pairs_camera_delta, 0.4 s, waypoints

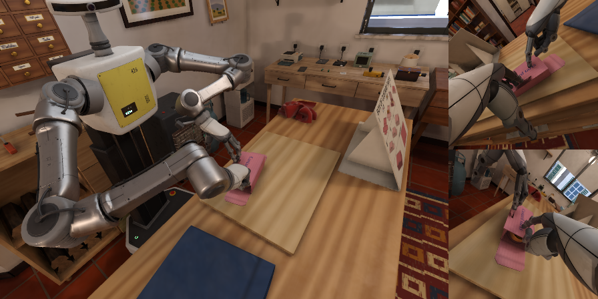R 43 134 689, 17 69 70, 54 -66 52, 0, tips 27 85 102, 34 119 131, 5 44 70, -11 41 63. L -12 23 802, 11 80 60, -90 -17 39, 104, tips 9 10 133, 25 -114 134, 6 -115 135, -11 -114 131. Base. Camera 581, -8 -79 -61

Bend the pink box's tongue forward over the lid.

R: position x=+1 y=+4 z=+3 rotation rx=-1.1 ry=-0.1 rz=+0.8 thumb thumb_x=+0 thumb_y=+0 thumb_z=+0 index index_x=-4 index_y=-5 index_z=+2 middle middle_x=+0 middle_y=+0 middle_z=-1 ring ring_x=+0 ring_y=+0 ring_z=+0 | L: position x=+5 y=+7 z=+4 rotation rx=+0.6 ry=-0.8 rz=+0.9 grip=-1 thumb thumb_x=+0 thumb_y=+0 thumb_z=+0 index index_x=+1 index_y=+2 index_z=+1 middle middle_x=+0 middle_y=+3 middle_z=+0 ring ring_x=+0 ring_y=+0 ring_z=+0 | base forward=+0 left=+0 turn_left=+0.0
